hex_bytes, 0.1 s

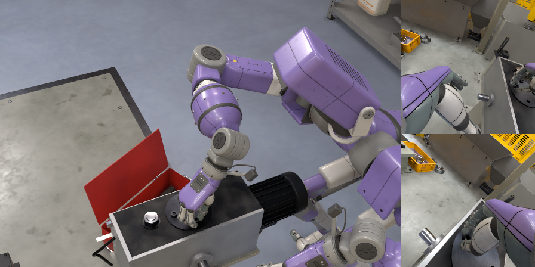R 35 1050 740, 0 100 1, -77 1 -64, 7, tips 15 36 124, 23 60 125, 5 58 124, -10 42 57. L 223 1014 628, -38 66 64, 68 -27 68, 96, tips 15 12 123, 21 -106 124, 4 -106 125, -13 -107 122. Camera 1690, 3 71 70, 100 -4 0

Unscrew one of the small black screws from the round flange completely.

8048058018197F95A0FFF8038107FF80080080080080080080080C7F9800800800800800800000800800800800800800800800800800800800
